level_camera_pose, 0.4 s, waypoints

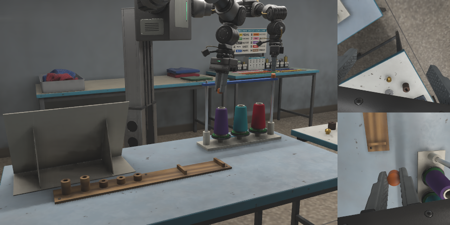R 198 193 1257, -14 99 -9, -53 0 85, 18. L 571 161 1763, 0 100 0, 35 0 94, 110. Camera 485, 0 22 98, 100 2 0
R550548564486599491447500585018 L643540691500600500535500594110

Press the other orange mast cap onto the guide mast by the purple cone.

R546535582486599491442499582000
